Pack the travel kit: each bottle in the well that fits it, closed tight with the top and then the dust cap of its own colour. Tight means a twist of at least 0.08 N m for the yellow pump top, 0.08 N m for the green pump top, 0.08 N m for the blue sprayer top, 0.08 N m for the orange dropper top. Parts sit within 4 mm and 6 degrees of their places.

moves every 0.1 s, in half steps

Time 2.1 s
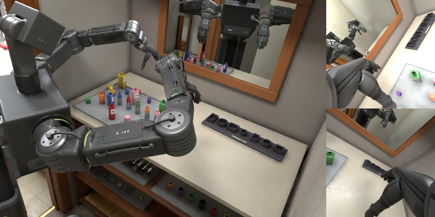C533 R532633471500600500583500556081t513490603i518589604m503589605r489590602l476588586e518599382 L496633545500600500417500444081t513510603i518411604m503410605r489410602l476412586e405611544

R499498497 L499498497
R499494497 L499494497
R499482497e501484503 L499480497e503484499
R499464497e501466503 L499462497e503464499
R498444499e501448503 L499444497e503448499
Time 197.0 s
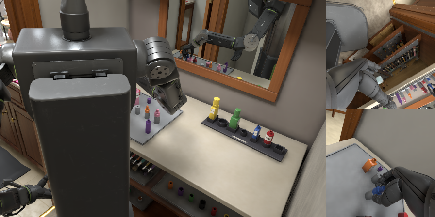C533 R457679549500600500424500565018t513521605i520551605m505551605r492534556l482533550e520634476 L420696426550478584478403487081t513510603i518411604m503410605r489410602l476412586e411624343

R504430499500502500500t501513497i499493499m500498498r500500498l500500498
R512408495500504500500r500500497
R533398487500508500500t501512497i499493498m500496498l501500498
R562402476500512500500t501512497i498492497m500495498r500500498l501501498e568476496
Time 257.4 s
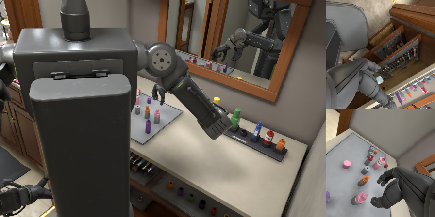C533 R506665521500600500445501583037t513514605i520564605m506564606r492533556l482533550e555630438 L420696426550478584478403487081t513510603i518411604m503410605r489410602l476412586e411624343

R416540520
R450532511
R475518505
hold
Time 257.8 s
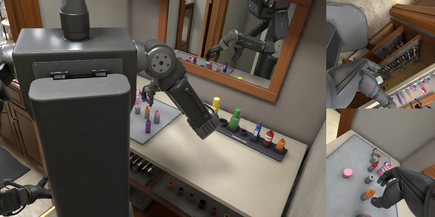C533 R495670524500600500444500583037t513514605i520564605m506564606r492533556l482533550e548635443 L420696426550478584478403487081t513510603i518411604m503410605r489410602l476412586e411624343

hold
hold
hold
hold
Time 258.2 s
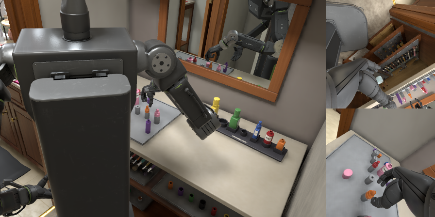C533 R495670524500600500444500583037t513514605i520564605m506564606r492533556l482533550e548635443 L420696426550478584478403487081t513510603i518411604m503410605r489410602l476412586e411624343

R501502498
hold
hold
R500500500
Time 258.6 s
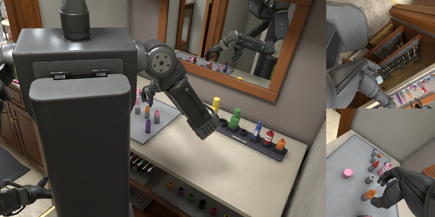C533 R495670524500600500444500583037t513514605i520564605m506564606r492533556l482533550e548635443 L420696426550478584478403487081t513510603i518411604m503410605r489410602l476412586e411624343

hold
hold
R500510500
R499520502501500498500
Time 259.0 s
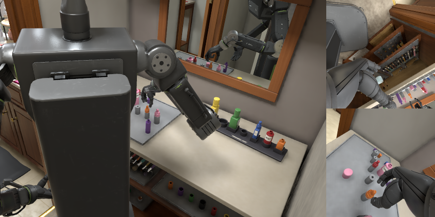C533 R495671524500600500444500583037t513514605i520564605m506564606r492533556l482533550e548635443 L420696426550478584478403487081t513510603i518411604m503410605r489410602l476412586e411624343

R501536503
R501544503
R500544500
R498540499
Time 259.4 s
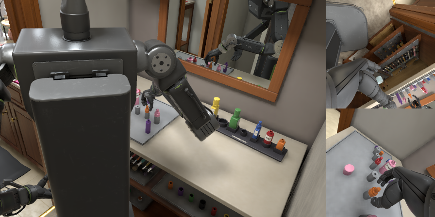C533 R495677524500600500444500583037t513514605i520564605m506564606r492533556l482533550e547636442 L420696426550478584478403487081t513510603i518411604m503410605r489410602l476412586e411624343

R499528497
R498514499
hold
hold
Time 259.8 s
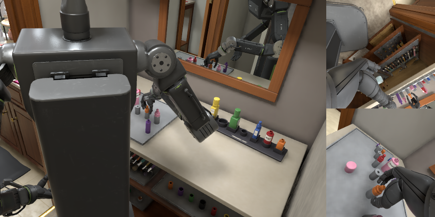C533 R495681524500600500444500583037t513514605i520564605m506564606r492533556l482533550e546637441 L420696426550478584478403487081t513510603i518411604m503410605r489410602l476412586e411624343

hold
Rt500505500i500495500m500494500
hold
Rt500505500i500495500m500494500
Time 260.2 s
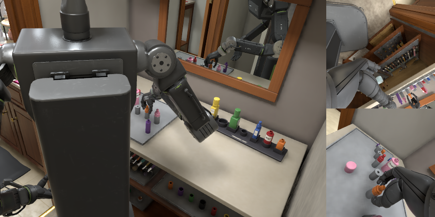C533 R495681524500600500444500583030t513518605i520560605m506560606r492533556l482533550e546637441 L420696426550478584478403487081t513510603i518411604m503410605r489410602l476412586e411624343

Rt500505500i500495500m500494500
Rt500504500i500495500m500494500
Rt500505500i500495500m500494500
Rt500505500i500495500m500494500
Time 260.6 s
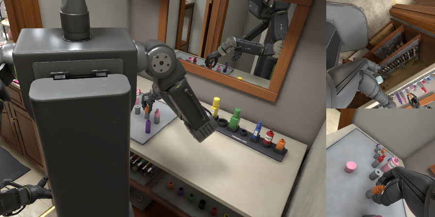C533 R495681524500600500444500583020t513522605i520555605m506554606r492533556l482533550e546637441 L420696426550478584478403487081t513510603i518411604m503410605r489410602l476412586e411624343

Rt500501500i500498500m500498499
Rt500507498i499497499m499496498r500500499
Rt501514496i499494498m499493497r500500498l501500498
Rt501518494i498492497m499492496r500500497
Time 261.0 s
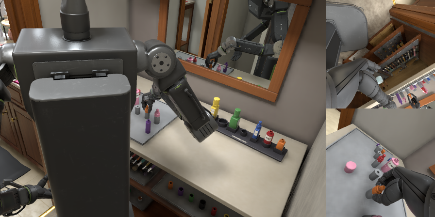C533 R495681524500600500444500583017t513523605i520553606m505552606r492533555l482533549e546637441 L420696426550478584478403487081t513510603i518411604m503410605r489410602l476412586e411624343

Rm500492496l501500498
R498484499t502517495i498490497m500491496r500500498l500500498
R498460499i499490497r500500498l500500498
R499430497500502500500r500500498l500500498
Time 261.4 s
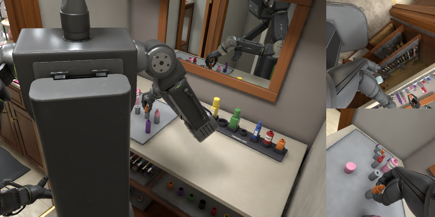C533 R495679524500600500444500583015t513524604i520553605m505551605r492533552l482533547e546636442 L420696426550478584478403487081t513510603i518411604m503410605r489410602l476412586e411624343

R501406498500508500500
R519392493500516500500t501517495m500492497r500500498l500501498e532474512
R547386485500524500500e565444506
R578400472498532499500e585426485
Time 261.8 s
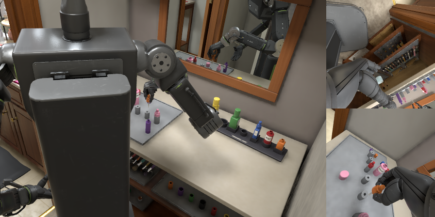C533 R497665524500600501448500586015t513524604i520553605m505551605r492533550l482534545e552632443 L420696426550478584478403487081t513510603i518411604m503410605r489410602l476412586e411624343

R604426464498534499500r500501498l500501499e580430452
R622456459498536499500
R633478458500536500500
R641490459500538500500
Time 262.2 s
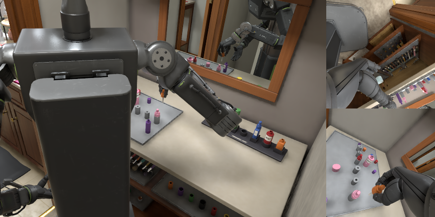C533 R516653517500600500468500595015t512524604i520553605m505551605r492534548l482535543e562623433 L420696426550478583478403487081t513510603i518411604m503410605r489410602l476412586e411624343

R645498458500538500500r500501499l500500499
R647504459499538497500
R648506457499538497500
R646508456499538497500
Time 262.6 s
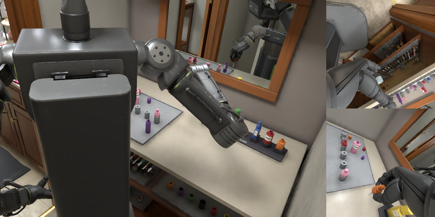C533 R539653510499600501488499599015t512524604i520553605m505551605r492535547l482535543e562620416 L420696426550478583478403487081t513510603i518411604m503410605r489410602l476412586e411624343

R646508456499538497500r499501500e477502434
R646508456499538497500
R646504456499538497500
R647502454499538497500
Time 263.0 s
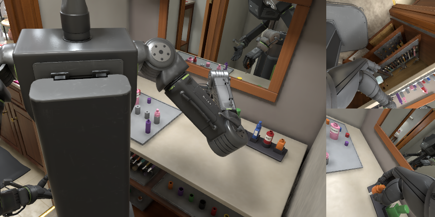C533 R563654503499600500509500600015t512524604i520553605m505551605r491536547l482535542e559620407 L420696426550478584478403487081t513510603i518411604m503410605r489410602l476412586e411624343

R645500452499538497500
R645500454499538497500
R642502455499538497500
R642504457501538498500
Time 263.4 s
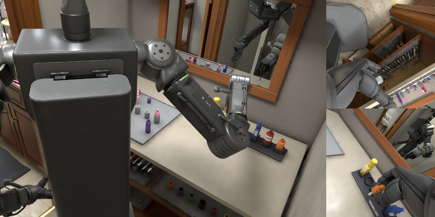C533 R586654496499600500529500596015t512524604i520553605m505551605r491536547l482535542e559618403 L420696426550478583478403487081t513510603i518411604m503410605r489410602l476412586e411624343

R641506459501540498500
R642506457501540498500
R638506456499538497500
R638504456499538497500
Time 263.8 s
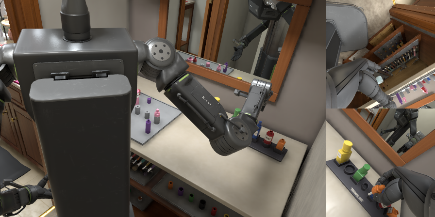C533 R609654489499600500549500587015t512524604i520553605m505551605r491536547l482535542e561617405 L420696426550478583478403487081t513510603i518411604m503410605r489410602l476412586e411624343

R640504456499538497500
R640508456499532497500
R638514456499522497500t503517495i498490497m500493497
R621526461
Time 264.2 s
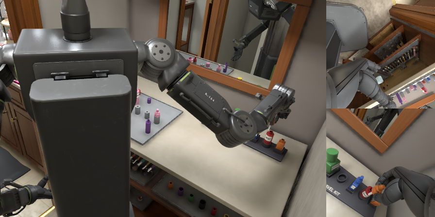C533 R632656482499600500563501577015t512524604i520553605m505551605r491536547l482535542e565614411 L420696426550478583478403487081t513510603i518411604m503410605r489410602l476412586e411624343

R596540469
R564540478
hold
R513512493
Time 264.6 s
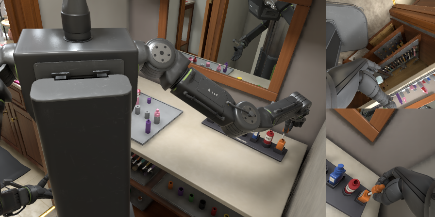C533 R644661478499600500565501576015t513525604i520553606m505551605r491536547l482535542e569612419 L420696426550478584478403487081t513510603i518411604m503410605r489410602l476412586e411624343

hold
hold
hold
R499502502504502495500
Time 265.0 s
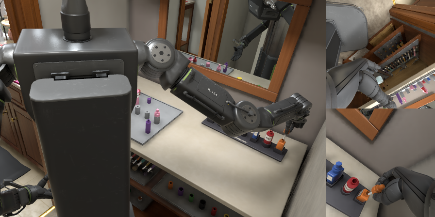C533 R645662477500600500565500576015t513525604i520553606m505551605r491536547l482535542e569612420 L420696426550478584478403487081t513510603i518411604m503410605r489410602l476412586e411624343

R501506503506502494500
R501520503
R501536503505500497500
R500546500
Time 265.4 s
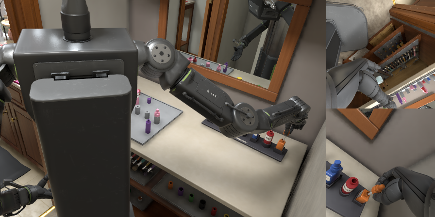C533 R646665478502600503565496576015t513525604i520553606m505551605r491536547l482535542e568614420 L420696426550478584478403487081t513510603i518411604m503410605r489410602l476412586e411624343

R500546500t501516495i498489496
R498532499
hold
hold
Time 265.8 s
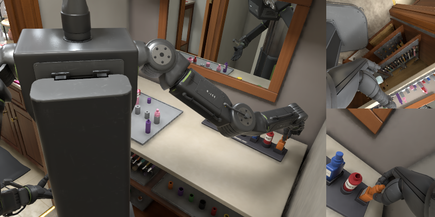C533 R646671478502600503565496576015t513525604i520553605m505551605r491536547l482535542e567615423 L420696426550478584478403487081t513510603i518411604m503410605r489410602l476412586e411624343

hold
hold
hold
hold
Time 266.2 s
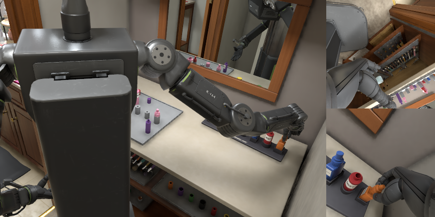C533 R646671477502600503565496576015t513525604i520553605m505551605r491536547l482535542e567615423 L420696426550478584478403487081t513510603i518411604m503410605r489410602l476412586e411624343

hold
R497496503
hold
hold
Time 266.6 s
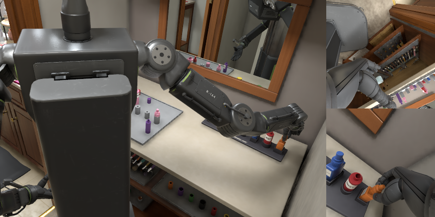C533 R646671478502600503565496576015t513525604i520553605m505551605r491536547l482535542e567615423 L420696426550478584478403487081t513510603i518411604m503410605r489410602l476412586e411624343

hold
hold
R496500501
R495502503
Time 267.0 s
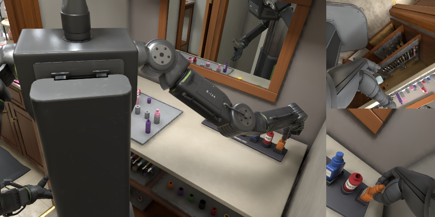C533 R646671478502600503565496576015t513525604i520553605m505551605r491536547l482535542e567615423 L420696426550478584478403487081t513510603i518411604m503410605r489410602l476412586e411624343

R494504505
R494506505
R497508503498498499500
R497508501t503517495i498489496m500494498
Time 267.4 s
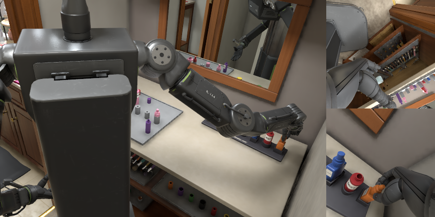C533 R646672478503600503565496576015t512525604i520553605m505551605r491536547l482535542e567616423 L420696426550478584478403487081t513510603i518411604m503410605r489410602l476412586e411624343

R497510501
R497510501
hold
R497498501
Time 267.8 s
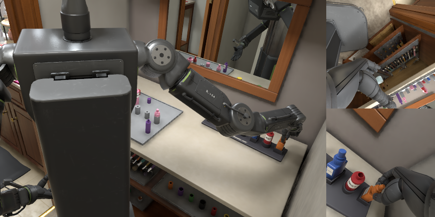C533 R646673478503600503565496576015t513524605i520553605m506550606r491536547l482535542e567616424 L420696426550478584478403487081t513510603i518411604m503410605r489410602l476412586e411624343

hold
hold
hold
hold
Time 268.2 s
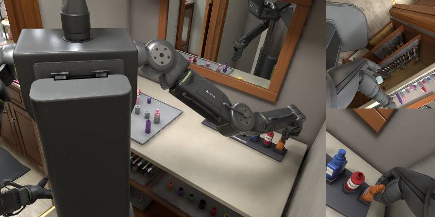C533 R646673478503600503565496576015t513524605i520553605m506550606r491536547l482535542e567616424 L420696426550478584478403487081t513510603i518411604m503410605r489410602l476412586e411624343

hold
R498486499
R498472499
R498456499
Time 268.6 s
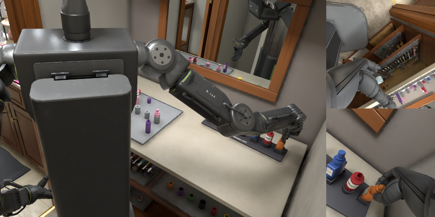C533 R646672478503600503565496576015t513524605i520553605m506550606r491536547l482535542e567616423 L420696426550478584478403487081t513510603i518411604m503410605r489410602l476412586e411624343

R498450499
R496450499
R496456501
R496468501
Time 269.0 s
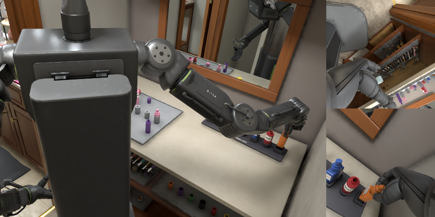C533 R646664478503600503565496576015t513524605i520553605m506550606r491536547l482535542e568614420 L420696426550478584478403487081t513510603i518411604m503410605r489410602l476412586e411624343

hold
hold
hold
hold
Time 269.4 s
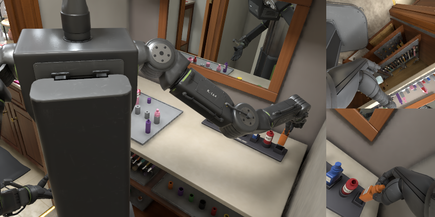C533 R646662478503600503565496576015t513524605i520553605m506550606r491536547l482535542e568613419 L420696426550478584478403487081t513510603i518411604m503410605r489410602l476412586e411624343

R496502501501502492500
R493506502502502482500
R491520501502502475500
R491534501500500473500
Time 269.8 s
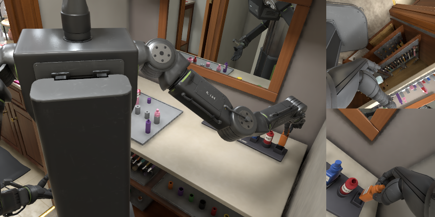C533 R645663478510599503565491575015t513524605i520553605m506550606r491536547l482535542e566615417 L420696426550478584478403487081t513510603i518411604m503410605r489410602l476412586e411624343

R494544500500500481500
R496544501
R497530501
R498520499
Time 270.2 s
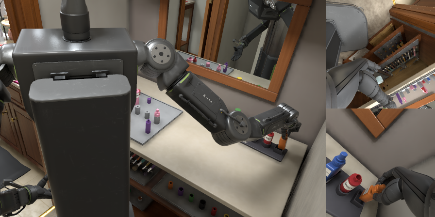C533 R645669478519598503564485575014t513524605i520552605m506550605r491536547l482535542e563619416 L420696425550478583478403487081t513510603i518411604m503410605r489410602l476412586e411624343

hold
hold
hold
Rt503517494m500497499
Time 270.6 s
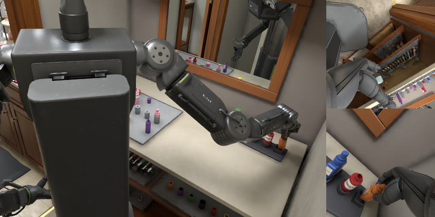C533 R645669478519598503564485575014t513524605i520553605m505549605r491536547l482535542e563619417 L420696425550478583478403487081t513510603i518411604m503410605r489410602l476412586e411624343

R502514501
R501516503
R503518503
R501522503
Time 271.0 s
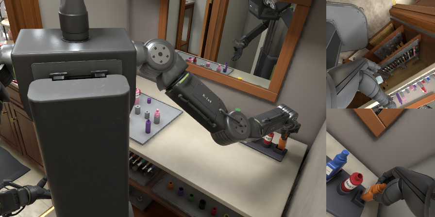C533 R645670478519598503564485575014t512524604i520553605m506549605r491536547l482535542e563619417 L420696425550477583478403487081t513510603i518411604m503410605r489410602l476412586e411624343

R501524503
R499526502
R501502503
R501500503t502517495i498492498m499494498
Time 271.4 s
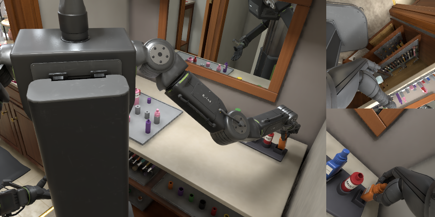C533 R645670478519598504564485575014t512524604i520552605m505548604r491536547l482535542e563619418 L419697425550477583478403487081t513510603i518411604m503410605r489410602l476412586e411624343

hold
hold
hold
hold
